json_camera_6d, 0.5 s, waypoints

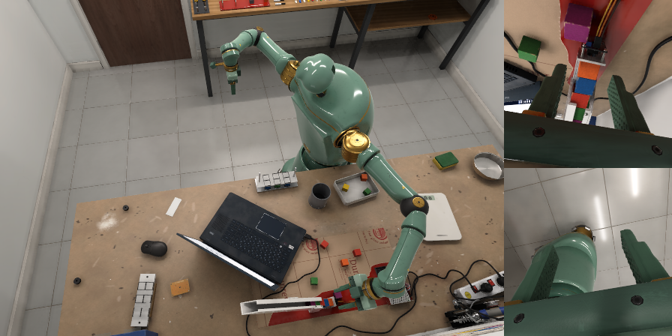R -100 -412 1579, 0 53 85, -17 -84 52, 68. L 318 472 1123, -61 49 61, 16 84 -52, 46. Base. Camera 2036, 0 -53 -85
{"right": {"position": [-0.100, -0.412, 1.579], "rotation": [-0.985, 0.145, -0.089, -0.170, -0.838, 0.519], "gripper": 0.068}, "left": {"position": [0.318, 0.472, 1.123], "rotation": [0.773, 0.222, 0.594, 0.158, 0.840, -0.519], "gripper": 0.046}, "base": [0.000, 0.000, 0.000]}

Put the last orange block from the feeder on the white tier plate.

{"right": {"position": [-0.100, -0.412, 1.579], "rotation": [-0.985, 0.145, -0.089, -0.170, -0.838, 0.518], "gripper": 0.068}, "left": {"position": [0.290, 0.494, 1.144], "rotation": [0.772, 0.215, 0.597, 0.166, 0.839, -0.518], "gripper": 0.046}, "base": [0.000, 0.000, 0.000]}
